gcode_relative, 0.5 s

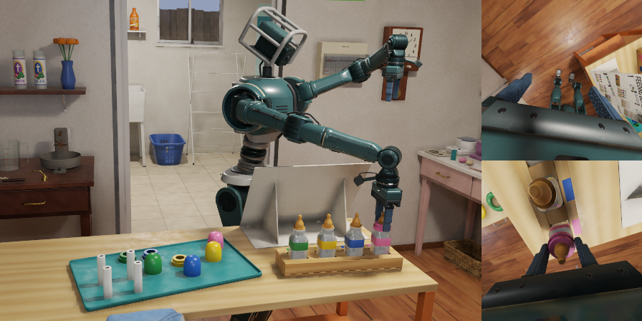R 621 -380 135, 0 0 -100, -59 81 0, 50. L 494 176 458, 0 0 -100, 0 -100 0, 110. Base. Camera 915 -1865 689, -46 86 -25, 88 48 3

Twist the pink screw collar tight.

T1 G91 G1 X0.0 Y0.0 Z0.0 A0.0 B0.0 C-0.3 S64.6
